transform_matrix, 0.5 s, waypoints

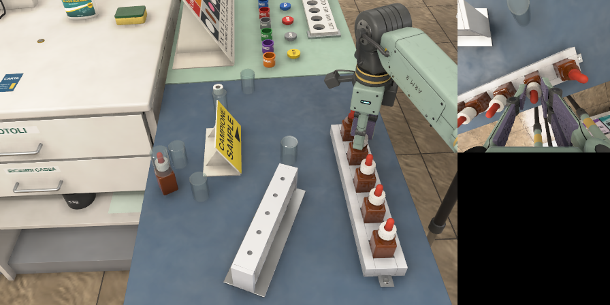R 466 5 96, 0 1 -100, -41 -91 -1, 25. Base. Camera 697 639 715, 5 -70 -71, -100 1 -8
matrix: 0.913 -0.409 0.001 0.466 -0.409 -0.913 0.006 0.005 -0.001 -0.006 -1.000 0.096; gripper: 0.025
base: 0.000 0.000 0.000

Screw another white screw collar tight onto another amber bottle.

matrix: 0.696 -0.718 0.001 0.466 -0.718 -0.696 0.002 0.005 -0.001 -0.002 -1.000 0.095; gripper: 0.017
